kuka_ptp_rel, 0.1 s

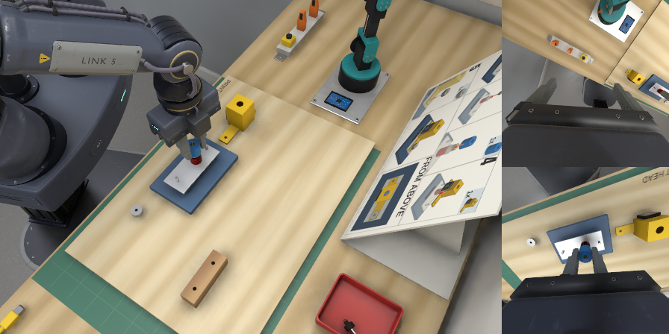R joints 3 28 27 110 -37 59 80, 405 -118 848, 0 0 -100, 56 83 0, 24. L joints -8 25 -2 68 -19 89 7, 512 253 1021, 0 0 -100, 0 -100 0, 110. Torso joints 405. Base. Camera 604 -531 1459, -12 53 -84, 98 19 -2

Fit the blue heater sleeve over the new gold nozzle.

R: PTP_REL {A1 0.04, A2 0.21, A3 -0.05, A4 -0.19, A5 -0.01, A6 0.07, A7 -0.13}
R: GRIP(57.5)
